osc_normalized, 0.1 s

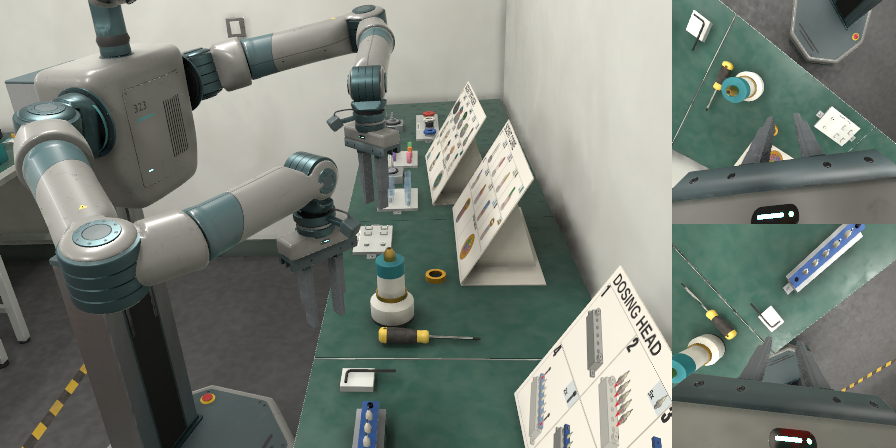R 561 -205 168, 0 0 -100, -55 -84 0, 44. L 539 155 225, 1 0 -100, -86 51 -1, 36. Base. Camera 958 -1025 780, -36 82 -44, 93 36 -9

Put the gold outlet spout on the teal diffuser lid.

[0.000, 0.000, 0.000, 0.000, 0.000, 0.000, 0.31, -0.002, 0.016, 0.003, 0.000, 0.000, 0.000, 0.44, 0.000, 0.000, 0.000]
